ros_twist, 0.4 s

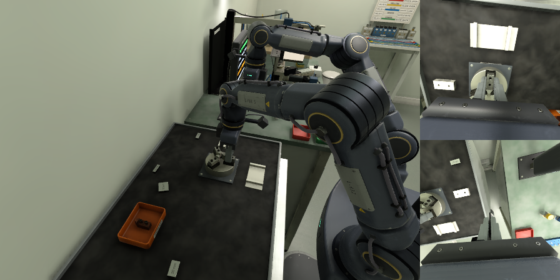R 551 -133 1126, 0 0 -100, 16 -99 0, 4. L 505 101 1025, 0 0 -100, -28 96 0, 16. Base. Camera 260 633 1530, 41 -68 -60, -85 -53 3

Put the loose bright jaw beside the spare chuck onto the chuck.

right_twist: {linear: {x: 0.000, y: 0.000, z: 0.000}, angular: {x: 0.00, y: 0.00, z: 0.00}}
right_gripper: {position: 0.000}
left_twist: {linear: {x: -0.001, y: -0.001, z: -0.010}, angular: {x: 0.00, y: 0.00, z: 0.00}}
left_gripper: {position: 0.031}
cmd_vel: {linear: {x: 0.000, y: 0.000}, angular: {z: 0.000}}
